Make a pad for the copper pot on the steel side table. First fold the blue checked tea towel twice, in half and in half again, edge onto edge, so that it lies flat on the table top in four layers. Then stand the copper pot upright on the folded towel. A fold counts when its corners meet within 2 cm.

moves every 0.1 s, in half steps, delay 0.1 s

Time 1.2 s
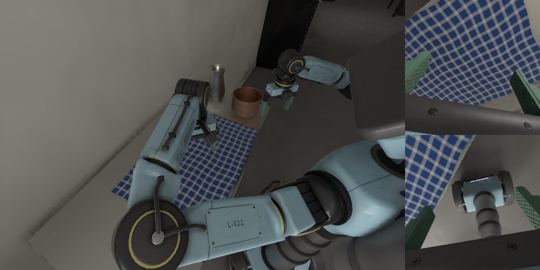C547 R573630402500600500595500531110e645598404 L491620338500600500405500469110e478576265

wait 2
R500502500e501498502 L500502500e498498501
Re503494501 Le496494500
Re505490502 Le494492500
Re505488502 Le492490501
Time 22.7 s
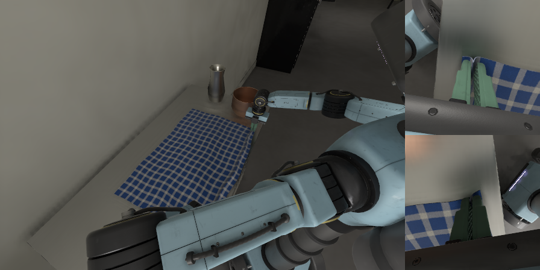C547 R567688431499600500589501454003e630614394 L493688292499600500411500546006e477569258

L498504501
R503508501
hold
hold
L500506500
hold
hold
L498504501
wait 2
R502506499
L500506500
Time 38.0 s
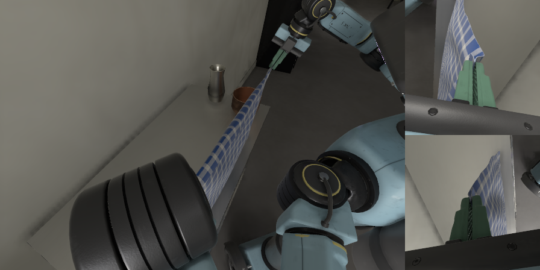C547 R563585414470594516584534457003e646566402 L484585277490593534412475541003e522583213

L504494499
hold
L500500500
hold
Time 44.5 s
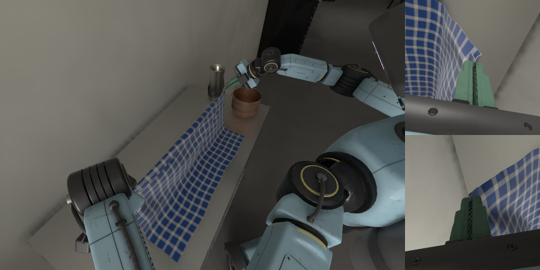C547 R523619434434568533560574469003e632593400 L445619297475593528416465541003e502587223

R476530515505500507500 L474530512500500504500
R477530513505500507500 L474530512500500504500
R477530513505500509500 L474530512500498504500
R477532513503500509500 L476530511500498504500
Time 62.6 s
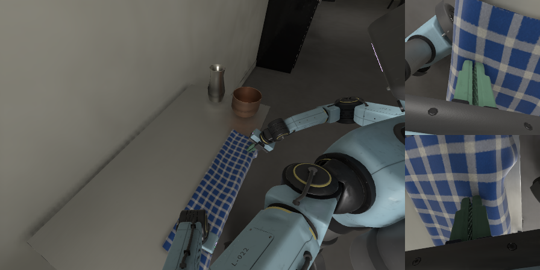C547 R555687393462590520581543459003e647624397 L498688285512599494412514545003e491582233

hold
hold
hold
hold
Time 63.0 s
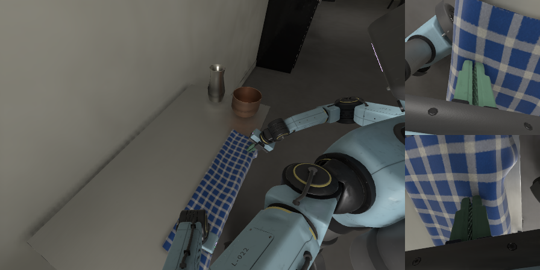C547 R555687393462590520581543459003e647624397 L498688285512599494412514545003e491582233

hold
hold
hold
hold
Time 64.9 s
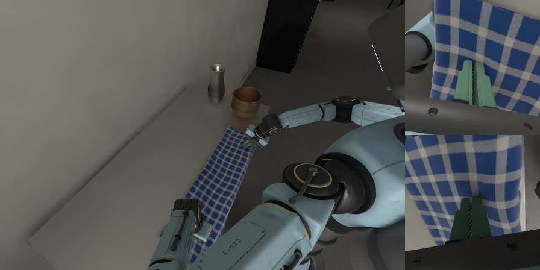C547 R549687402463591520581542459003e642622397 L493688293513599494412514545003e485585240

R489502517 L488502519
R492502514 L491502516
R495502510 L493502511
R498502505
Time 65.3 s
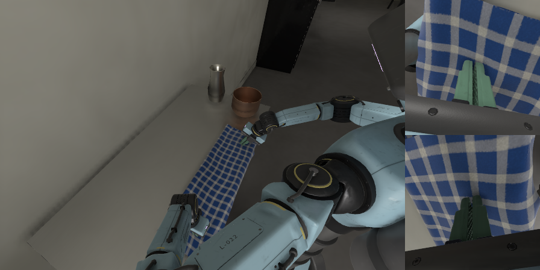C547 R547687405463591520581542459003e641621396 L491688297513599494412514545003e483586242

hold
hold
hold
hold
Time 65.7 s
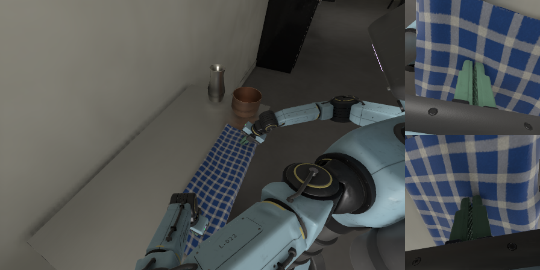C547 R547687405463591520581542459003e641621396 L491688297513599494412514545003e483586242

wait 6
R499502503
R496502506 L496502506
R494502513 L494502513
R492502520 L491502521
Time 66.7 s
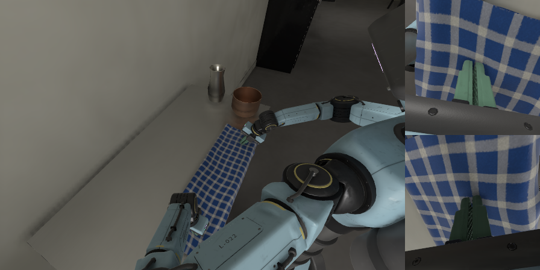C547 R547687406463591520581542459003e640621396 L490688298513599494412514545003e483586243

R492502524 L490502525
R490502525 L488502526
R491502527 L488502526
R491502527 L488502526
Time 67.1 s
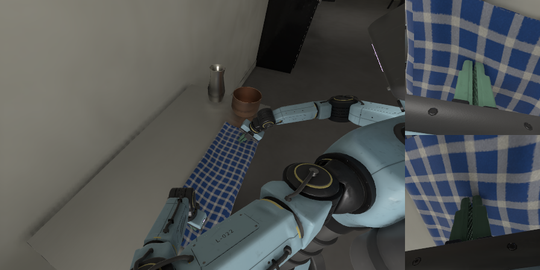C547 R545687411463591519581542459003e638621396 L488688302513599494412514545003e480588247

R491502527 L489502528
R491502527 L489502528
R491502527 L489502528
R491502527 L489502528
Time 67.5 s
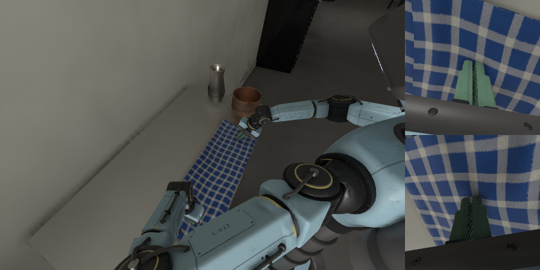C547 R543687416463591519581542459003e635620395 L486688308513599494412514545003e478589252

R489502528 L489502528
R491502527 L490502525
R492502524 L490502525
R492502520 L491502521
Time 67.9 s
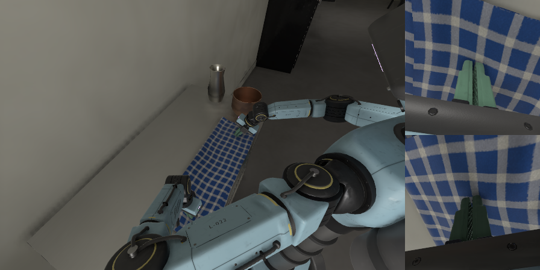C547 R541687422463591519581542459003e632619394 L485688313513599494412514545003e476590256

R495502515 L495502515
L496502508
hold
hold
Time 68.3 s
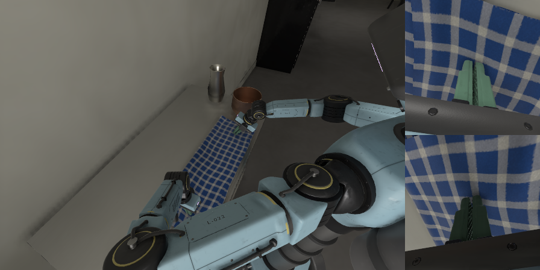C547 R541687424463591520581542459003e631619394 L484688315513599494412514545003e475590257

R498500501 L498498501
R500496500500498500500 L498492501
R500486500502496499500 L501484504499498503500
R499478498501496497508 L502476506499494503508
R500474494501494497500 L501474508501492502500
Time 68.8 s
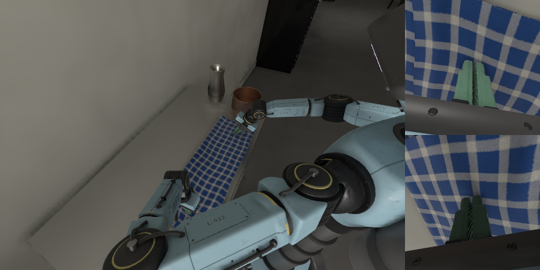C547 R540685424463591520582542461003e631618394 L484685316512599494411513544003e475590256

R498474490503492497508 L500476511501490502511
R499478485504488494500 L500478517500486504500
R498482477504484494507 L498478522500482506507
R497482469506480493500 L497480531503478508500
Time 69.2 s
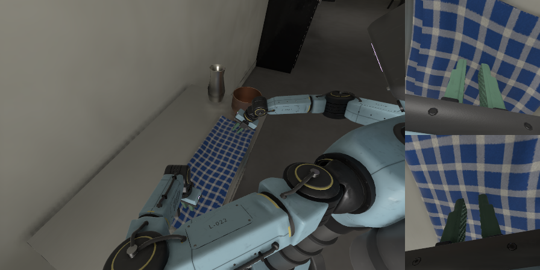C547 R540680421464592519586540468024e632615396 L484680319510599495407511536024e476590256

R497482463508476493507 L497484537503474508507
R497484456508472493500 L498486541501472508500
R496486455508470493507 L496488546501468508507
R495486453510470492500 L495488551503466509500
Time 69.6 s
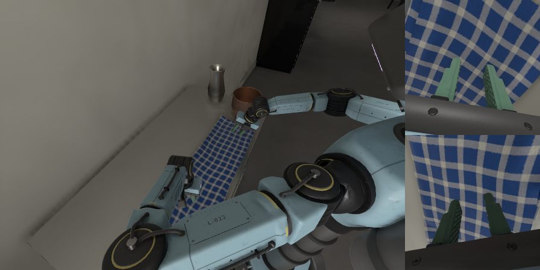C547 R540676413465592518592537487038e632612397 L483676327504600498401505517038e473591261

R492488450512468491507 L495488551503466509507
R491488448512466491500 L493488551503466509500
R492490450510468492507 L493490551505466507507
R494494449508468493500 L495492551505466507500
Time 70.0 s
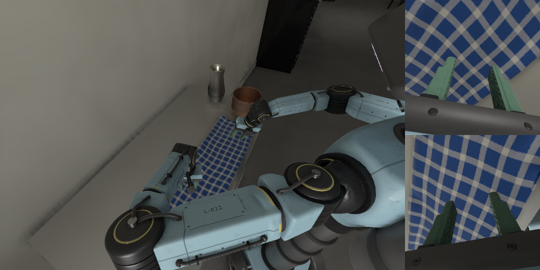C547 R538673402467593517594531513052e630609397 L482674338498600500400498491052e471592270

R495496451510470492507 L496494548507466506507
R496498455510472492500 L500498545506468504500
R495500457508472493500 L502500546506472504500
R493504458506472493500 L505500547508472504500e496500542
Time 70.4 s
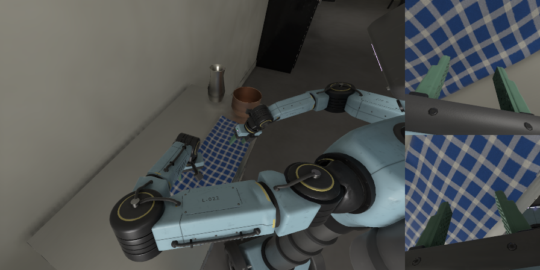C547 R537672391468593517590524535060e626607395 L481673348493600503406495466060e469593279

R492504460507474495500 L506500545508472504500
R491504459509474495500 L507504542508472504500
R493506458508474493500 L509508541508472504500
R490504461506474493500 L508506544508472504500
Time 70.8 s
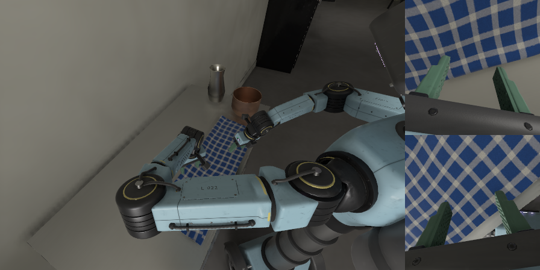C547 R535674382469594516582518554060e622605393 L483674358490599507415495447060e469594288

R491506463506474493500 L510506545508474504500e500502547
R492506462509474495500 L512504545508474504500
R492506460509474495500 L512504545508472504500
R490506461506474493500 L511508543506472504500
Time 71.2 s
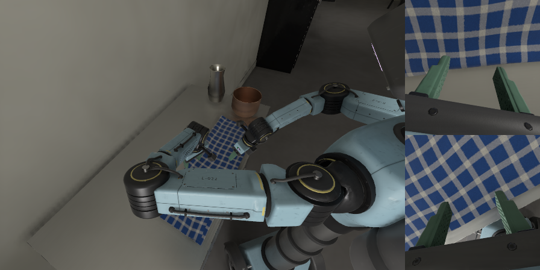C547 R534675374470594516570511570060e617605390 L485675368485598510428496430060e469595298

R491510463506474493500 L510512543506474504500
R491512465507474495500 L512512545508474504500
R491512465507476495500 L511512541508476504500
R491510469505480496500 L508510533506480504500
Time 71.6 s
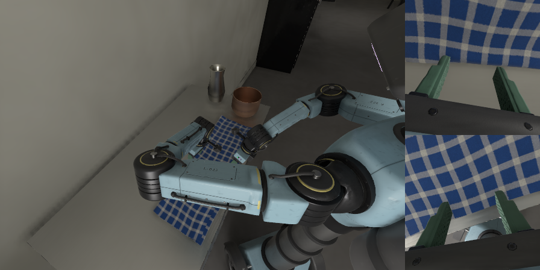C547 R532677366471595515555504583060e612605387 L487677377480597511444498417060e471598308

R491508476503484497500 L506508528505484502500
R494508483501490497500 L505506519504488500500
R498506488501494497500 L504504511503492501500
R500502494502496499500 L501502504
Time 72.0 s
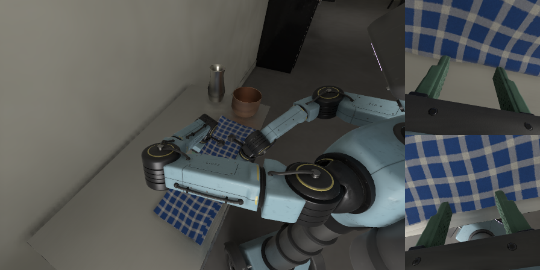C547 R530679361472595514546501589060e610605384 L489679383478597512454500411060e473599312

R500500500 L503502501
hold
hold
hold
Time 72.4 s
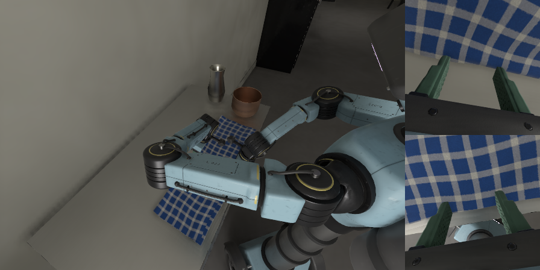C547 R530679361472595514545500589060e610605384 L489679383477597512455500411060e473599313

R500504500 L500504500
R501508502 L498508501
R499510503 L499510503
R499510503 L501510502
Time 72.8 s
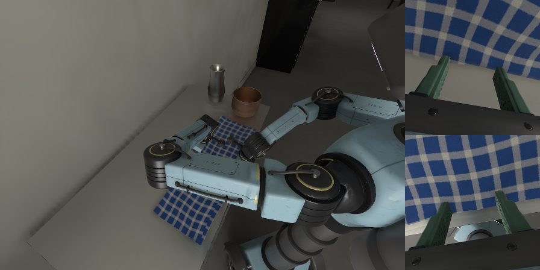C547 R530680361472595514545500589060e610606384 L489681383477597512454500411060e473600313

R499510503 L501510502
R501510502 L499510503
R500510500 L500512504
R500510500 L501512502
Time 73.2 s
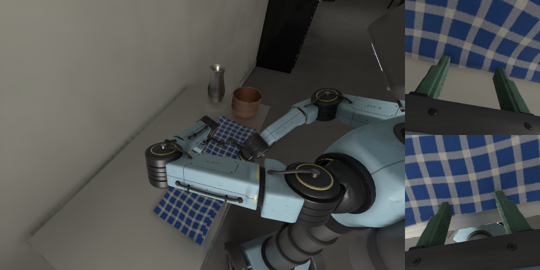C547 R530682361472595514545500589060e610607384 L489683384477597512454500411060e473601314

R501512502 L501512502
R501512502 L499510503
R499510503 L499510503
R499508503 L501510502
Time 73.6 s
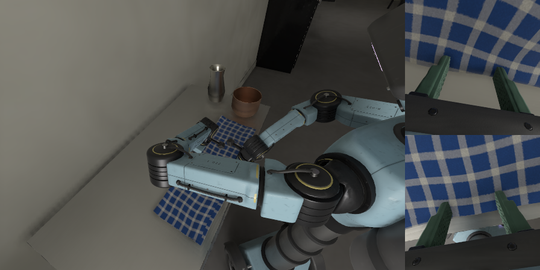C547 R530685362472595514545500589060e610608383 L489685384477597512454500411060e474602315

R500506500
R500504500499502498500 L500502500
hold
R500500500500500500500
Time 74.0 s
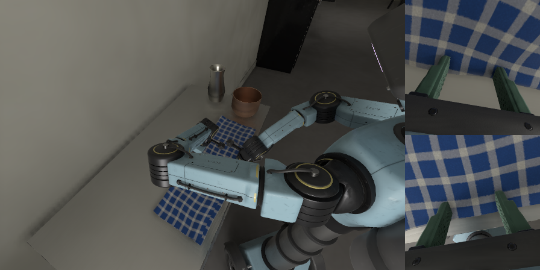C547 R530686362473595514546500589060e609609383 L489686384477597512454500411060e474603315

hold
hold
L500502500
R500504500 L500506500
R500506500 L500506500
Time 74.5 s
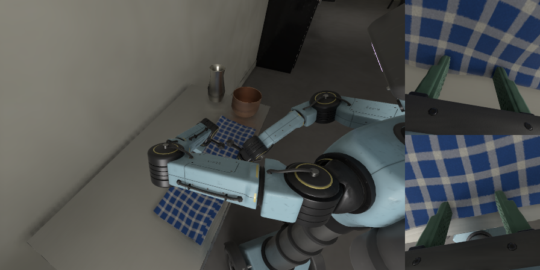C547 R530686362473595514546500589060e609609383 L489686384477597512454500411060e474603315

R500506500 L500506500
R500506500 L500506500
R500506500 L500508500
R499506498 L500508500
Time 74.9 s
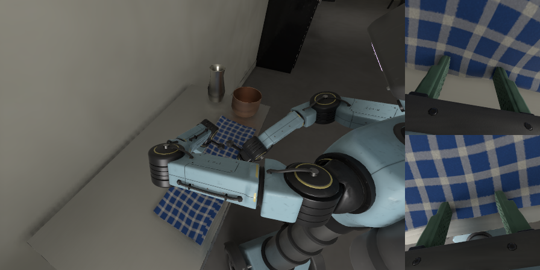C547 R530687362473595514546500589060e609610383 L489688384477597512454500411060e474603316

R499508498
hold
hold
R500506500 L500506500
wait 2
R500506500498500501490 L500506500500500500490
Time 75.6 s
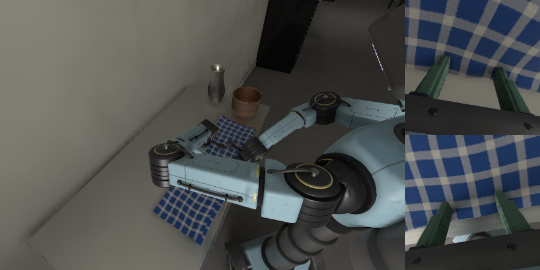C547 R530687362472595514546500589060e609610382 L489688384477597512454500411060e474604316

hold
hold
hold
hold
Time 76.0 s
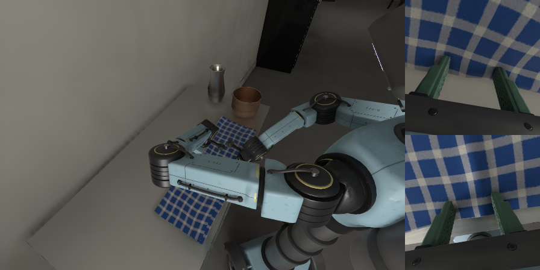C547 R530687362472595514546501589050e610610383 L489688384477596512454500411050e474604316

hold
R500506500499500498490 L500506500500500500490
hold
R500506500500500500500 L499508498
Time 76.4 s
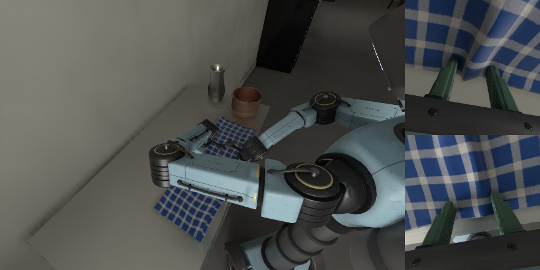C547 R530687362473595514546500589040e609610382 L489688385476596512455500411040e474604316

hold
R500508500500500500490 L499506498497500499490
hold
R500506500 L498508501500500500500
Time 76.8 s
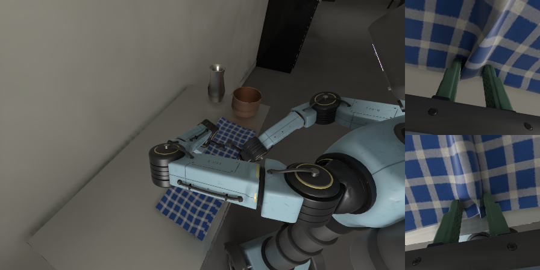C547 R530687362472595514546500589031e609610382 L489688384477597512455500411030e474604316

hold
L497506499
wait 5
L497508499
hold
R500508500
hold
L497506499
R500506500
hold
L497508499
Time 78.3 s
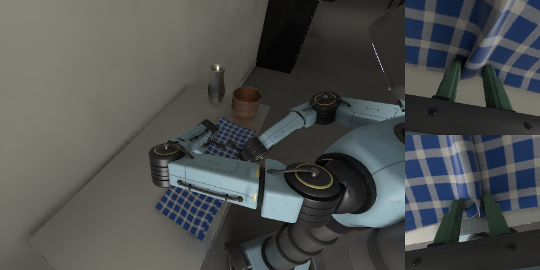C547 R530687362472595514546500589030e609610382 L489688384477596512454500411030e474604316

hold
hold
R500508500 L497506499
hold
R500506500
L497508499
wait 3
R500508500 L497506499
hold
R500506500
R500506500499500498490 L497508499500500500490
R500506500499500498490 L497508499500500500490
R500506500500500500490 L497508499500500500490
R500508500498500501497 L499506498
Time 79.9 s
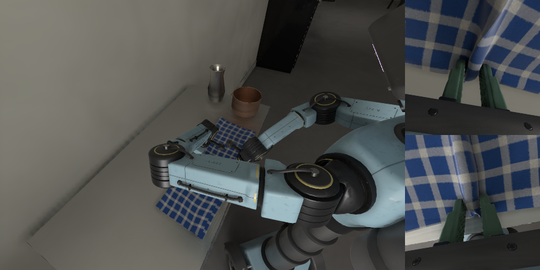C547 R530687362472595514546500589020e609610382 L489688385477596513454501411019e474604315

hold
L499508498498500501497
R503506501
hold
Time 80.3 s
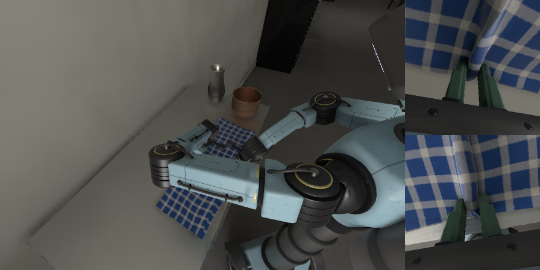C547 R530687362472595514546501589018e610610383 L489688384476596512454500411017e474604316

R500506500499500498491 L500508500499500498492
R500506500499500498491 L499506498499500498492
R500508500500500500494 L497506499500500500494
R500508500500500500494 L497508499498500501494
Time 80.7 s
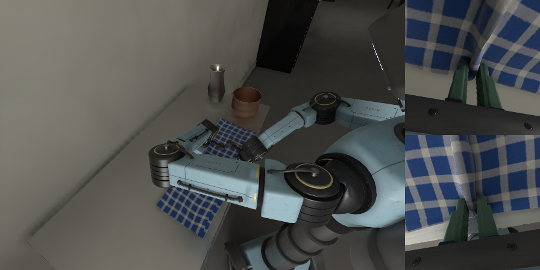C547 R530687362472595514546501589011e609610383 L489688385477596512454501411011e474604315

R502506499499500498494 L497508499498500501494
R502506499499500498494 L497508499500500500494
R500506500500500500495 L497508499500500500495
R502506499500500500495
